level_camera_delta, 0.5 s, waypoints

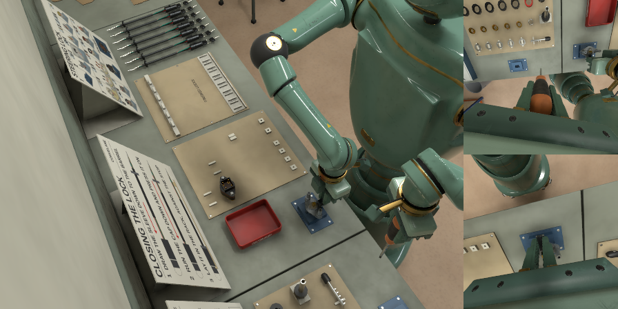R 200 1054 577, -1 100 0, 44 0 -90, 9. L 295 838 381, 0 100 0, -12 0 99, 29. Base. Camera 1919, -4 82 57, 100 5 0

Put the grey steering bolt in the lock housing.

R499510501500501500491 L500500500500500500471 B500500500
